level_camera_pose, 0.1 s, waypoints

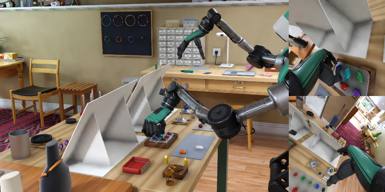R 222 257 1778, 0 100 0, -94 0 34, 96, tips 15 -12 123, 21 106 124, 4 106 125, -13 107 122, -28 104 102. L 28 549 1461, 1 100 0, 91 -1 42, 7, tips 17 -31 107, 18 -62 108, 6 -44 73, -10 -40 65, -21 -39 58. Base. Camera 583, -1 24 97, 100 3 0
R555564695500600500406500534096t500500500i500500500m500500500r500500500l500500500 L507637615501600500591499542007t500500500i500500500m500500500r500500500l500500500 B500500500

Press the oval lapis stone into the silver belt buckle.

R555564694500600500406500534096 L507640615501600500591500541001t501497500i501507500m500500501r500500501l500500501
